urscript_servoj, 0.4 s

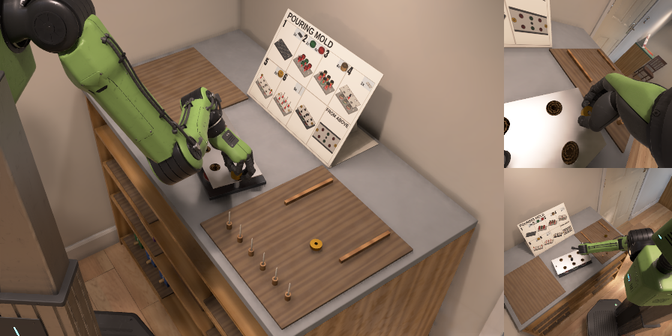R joints -13 32 93 -97 118, 281 -458 63, 1 1 -100, -43 -90 -1, 22, tips 19 28 124, 24 61 124, 7 69 125, -10 41 59. Torso joints 936. Base. Camera -799 -544 1120, 72 3 -69, 6 -100 1
servoj([-0.2229, 0.5665, 1.6282, -1.6992, 2.0663])
rq_move(197)
set_thumb([0.019, 0.028, 0.124])
set_index([0.024, 0.061, 0.124])
set_middle([0.007, 0.069, 0.125])
set_ring([-0.010, 0.041, 0.059])
set_torso([0.936])
set_base([0.000, 0.000, 0.0000])

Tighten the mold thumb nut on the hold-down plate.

servoj([-0.2247, 0.5641, 1.6287, -1.7040, 2.0682])
rq_move(151)
set_thumb([0.014, 0.020, 0.123])
set_index([0.024, 0.075, 0.125])
set_middle([0.007, 0.074, 0.125])
set_ring([-0.010, 0.040, 0.064])
set_base([0.000, 0.000, -0.0002])
